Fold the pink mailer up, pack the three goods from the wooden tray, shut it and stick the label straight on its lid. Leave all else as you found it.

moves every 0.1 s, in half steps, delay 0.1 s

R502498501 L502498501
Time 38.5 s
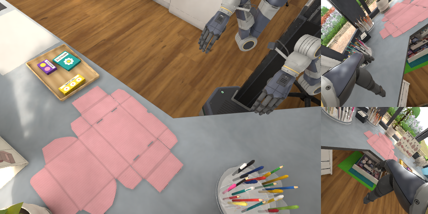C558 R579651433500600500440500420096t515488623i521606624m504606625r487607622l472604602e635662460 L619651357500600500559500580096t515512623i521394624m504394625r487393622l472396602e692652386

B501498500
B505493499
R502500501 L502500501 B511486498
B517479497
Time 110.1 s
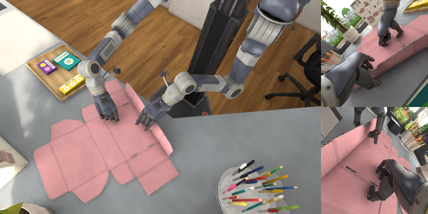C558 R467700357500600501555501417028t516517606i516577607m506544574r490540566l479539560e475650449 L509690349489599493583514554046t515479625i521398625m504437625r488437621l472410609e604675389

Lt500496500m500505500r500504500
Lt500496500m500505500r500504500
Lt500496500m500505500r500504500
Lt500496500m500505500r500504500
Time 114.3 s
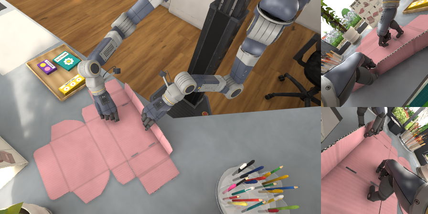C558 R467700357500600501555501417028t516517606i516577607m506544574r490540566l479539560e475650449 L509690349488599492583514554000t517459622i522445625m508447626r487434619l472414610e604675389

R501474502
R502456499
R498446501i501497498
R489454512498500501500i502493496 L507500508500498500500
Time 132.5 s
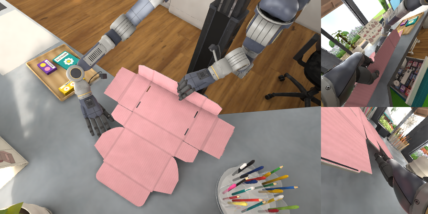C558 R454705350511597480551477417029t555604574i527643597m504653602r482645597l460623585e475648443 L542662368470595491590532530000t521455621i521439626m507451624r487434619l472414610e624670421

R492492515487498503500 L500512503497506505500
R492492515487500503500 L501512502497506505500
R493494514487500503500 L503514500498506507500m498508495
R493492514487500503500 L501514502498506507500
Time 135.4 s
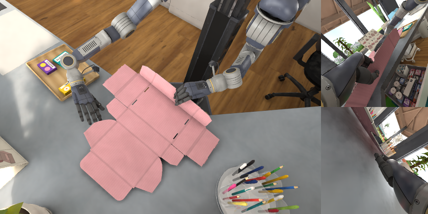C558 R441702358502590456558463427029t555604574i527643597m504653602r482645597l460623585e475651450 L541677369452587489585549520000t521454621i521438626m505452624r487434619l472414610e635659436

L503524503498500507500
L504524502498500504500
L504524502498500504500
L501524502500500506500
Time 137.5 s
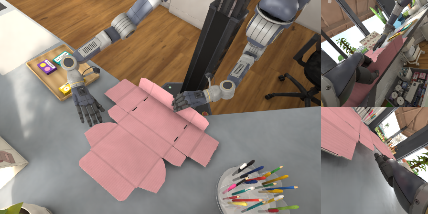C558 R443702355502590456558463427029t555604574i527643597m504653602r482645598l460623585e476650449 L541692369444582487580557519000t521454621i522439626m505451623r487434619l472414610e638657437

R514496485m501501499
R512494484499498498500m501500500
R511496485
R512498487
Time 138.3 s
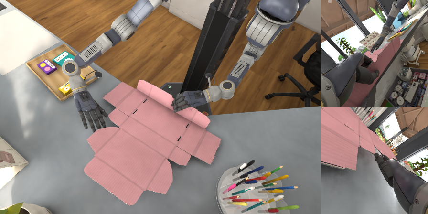C558 R447702350505590457559463428029t555604574i527643597m505653603r482645598l460623585e476649444 L541692369444582487580557519000t521454620i521438627m505452623r487434619l472414610e638657438

Rm500501498
Rm500502498
hold
hold
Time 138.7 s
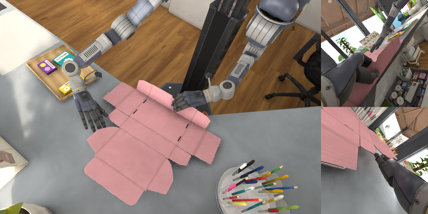C558 R447702350505590457559463428030t555604574i527643597m505654601r482645598l460623585e476649444 L541692369444582487580557519000t521454620i521438627m505452623r487434619l472414610e638657438

Rm499502498
R501496502m499501499
hold
hold
hold
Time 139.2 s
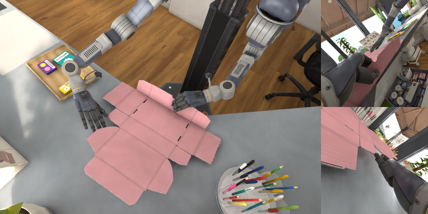C558 R447701350504590457559463428030t555604574i527643597m505654601r482645598l460623585e476649444 L541692369444582487580557519000t521454620i521438626m505452623r487434619l472414610e638657438

L503502500
Rm499501498 L503504500
L501506502
Rm499500499 L501508502
Rm500501498 L501510502
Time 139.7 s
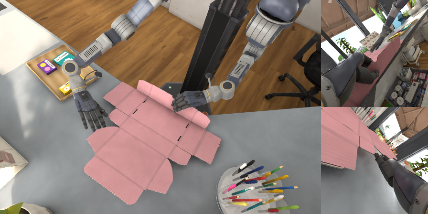C558 R447701350504590457559463428029t555604574i527643597m504653603r482645598l460623585e476649444 L541692369444582487579558519000t521453620i522438627m505451623r487434619l472414610e638657438

Rm500502496 L501498502
Rm500504494
Rm500502497 L500500500
Rm500503496
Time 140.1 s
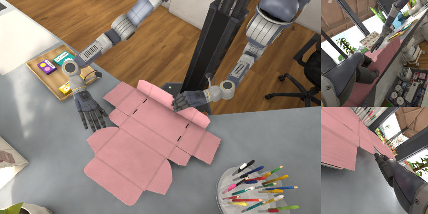C558 R447702349505590457559463428028t555604574i527643597m504651605r482645598l460623585e476649444 L541692369444582487580557519000t522453620i522438627m505451623r487434619l472414610e638657438

Rm500503495
Rm500503496
Rr500501499 L501502502
L501504502
L501506502
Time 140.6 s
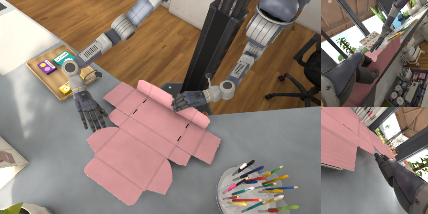C558 R447701350504590457559463428028t555604574i527643597m504651606r482645598l460623585e476649444 L541692369444582487580558519000t522453620i522438627m505451623r487434619l472414610e638657438

hold
Rr500501498
hold
hold
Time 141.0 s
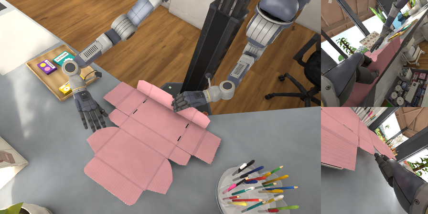C558 R447701350505590457559463428028t555604574i527643597m504651606r482645597l460623585e476649444 L541692369444582487579558519000t522453620i522438627m505451623r487434619l472414610e638657438

Rr500501499
Rr501500500
hold
hold
Rt503497500i499495506m500504495r500501500l502496505
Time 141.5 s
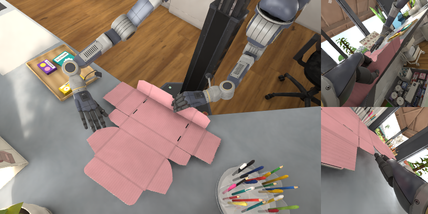C558 R447701350505590457559463428028t555604574i527643597m504651606r483644598l460623585e476649444 L541692369444582487579558519000t522453620i522438627m505451623r487434619l472414610e638657438

hold
Rt503497499i499495506m500504495r501490509
Rt503496498m500504495r502490509
Rt502496498m501504495
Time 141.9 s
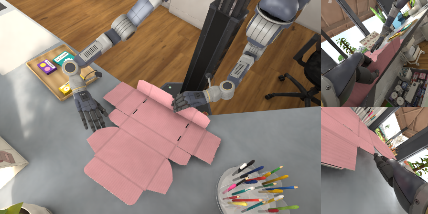C558 R447701350504590457559463428029t558601573i526638603m504652604r484637605l462619590e476649444 L541692369444582487579558519000t522453620i522438627m505451623r487434619l472414610e638657438

Rt502495498m501504495
Rt502494498m501504495r500500501
Rt502494497m501504495
Rt507493497m501504495
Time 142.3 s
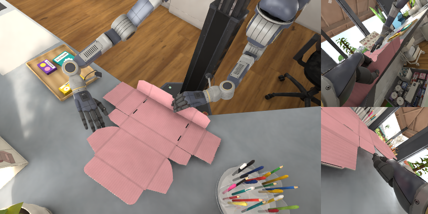C558 R447701350505590457559463428037t560594571i526638604m505655600r484636607l462619590e476649444 L541692369444582487579558519000t522453620i522438627m505451623r487434619l472414610e638657438

Rm500504495
Rt506497499m500504495
Rt504499500m499503495
R503498500502500499500m499503495
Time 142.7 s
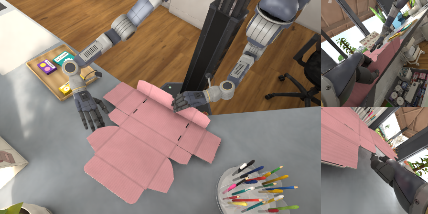C558 R447701350505590457559463428043t567589569i526638604m505658596r484636607l462619590e476649444 L541692369444582487579558519000t522453620i522438627m505451623r487434619l472414610e638657438

R508500503506502489500t500499500m498504494
R514500507511502479500t496500500m498504494
R517498507514502477500m499503494
R518496505514504477500m500500499
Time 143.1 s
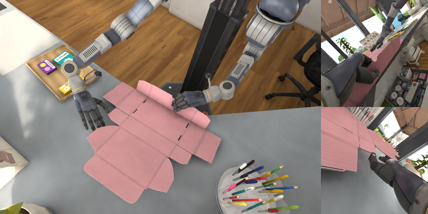C558 R450702351515592464553461424045t565589569i526638604m503661592r484636607l462619590e475646441 L541693369444582487579558519000t522453620i522438627m505451623r487434619l472414610e638657438

R518496503513504478500t499499500m502499502
R518496500511502479500t500499500m503500500
R519496497513502481500t500500499m504501498
R519496497511504482500
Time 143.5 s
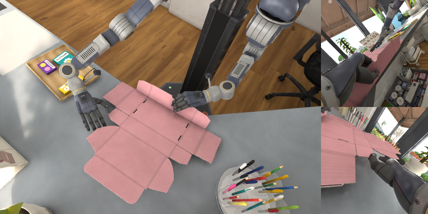C558 R453701351528592471545461420044t564588569i526638604m505658596r484636607l462619590e475642436 L541692369444582487579558519000t522453620i522438627m505451623r487434619l472414610e638657438

R519496494508504488500m501503495
R518498490505502493500m499504494
R518500487503502497500m496504494
R518498487502502499500m495504494
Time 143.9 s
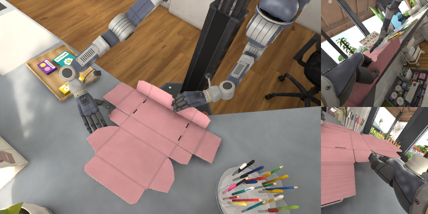C558 R457701349535590476540462417044t564589568i526638604m506658596r484636607l462619590e476642434 L541693369444582487579558519000t522453620i522438627m505451623r487434619l472414610e638657438

R518498490502502499500m495503495
R518496490499502498500m498502497
R515496490m502499502
R513498491500502500500m506496506
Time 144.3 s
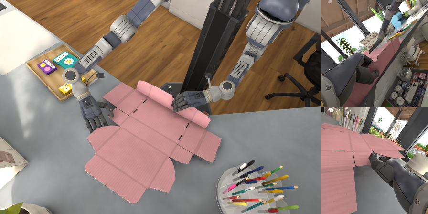C558 R461701346536590475538462416045t564589568i526638604m501661592r484636607l462619590e477644435 L541693369444582487579558519000t522453620i522438627m505451623r487434619l472414610e638657438

R510498494m509493509
Rm509492510
Rm506490511
R501498502m500490511
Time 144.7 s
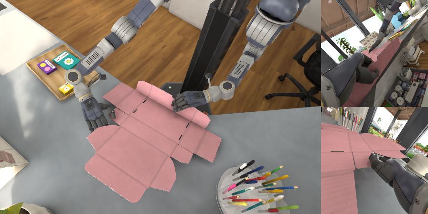C558 R462701345536590476538462415041t564589568i526638604m510653602r484636607l462619590e478645435 L541693369444582487579558519000t522453620i522438627m505451623r487434619l472414610e638657438

Rm493495505 Lt498486493m500507497
Ri500501499m493503497 Lt496492497i500502500m500504498
Ri501502497m496507493 Lt494510504i500485502m500488503r500494502l500498500
Ri501504496m499506493 Lt493538507i500474502m500466506r500482505l500493498
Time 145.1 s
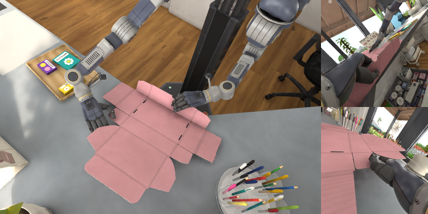C558 R462701345536590475538462416040t564589568i525638603m504650606r484636607l462619590e478645435 L542693369444582487580558519000t521454621i521434628m504449624r487432619l472414610e638657438

Rt500500501i501503496m500503496 Lt494552504i500470500m500454504r500473504l500487495
Rt500499502i500501499 Lt498547499i499472496m500459500r501475502l501488495
Ri500501499m500501499 Li499482496m500477497r501483499
Rt499499502i500502498m500502498 Lt500512497m500489497r500487498l500493497
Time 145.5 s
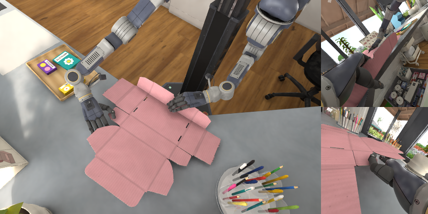C558 R462701345536590476538462416042t564588570i526639603m504653602r484636607l462619590e478645435 L541693369444582487580557519094t515508624i521399626m504400627r488402623l473401605e638657437

Ri500501499 Lm500494498r500491498l499495497
Rt500500499i500498502m501501499
Rt500500499
Rt500500501m501499501
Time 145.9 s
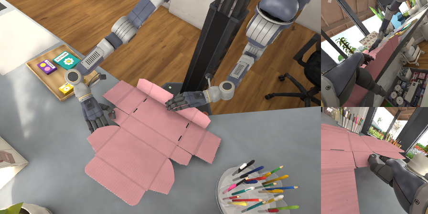C558 R462701345536590476538462416044t563588570i526639602m504654601r484636607l462619590e478645435 L541693369444582487580557519096t515512623i521395624m504394626r488394621l472398604e638657437

Rt500500501i500498501m501499502
Rt499498501m500498502 Le511500491
Rt498499501 Le531498475
Rt499498501i499500501m499500500 Le542496463
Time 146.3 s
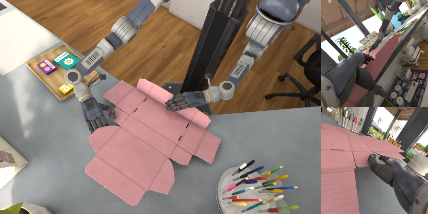C558 R462701345536590476538462416042t563587571i526636604m505652603r484636607l462619590e478645435 L541693369444582487580557519096t515512623i521395624m504394625r488394621l472399604e641657435

Rt501497501i499497503 Le545494458
Rt501497501m500501499 Le543494455
Rt498500501i500500499m500501498 Le541492453
Rt495501500i500503497m500504495 Le539490450
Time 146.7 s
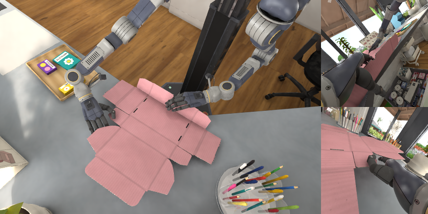C558 R462701345536590476538462416044t563584572i525633607m504653603r484636607l462619590e478645435 L541693369444582488580557519096t515512623i521395624m504394625r488394621l472399604e651655425

Ri501503497m500504495 Le536490447
Rt497500501m501503496 Le535488446
Rt499498501i501500501m501502496 Le532488443
Rt502496501m501501498 Le528486441
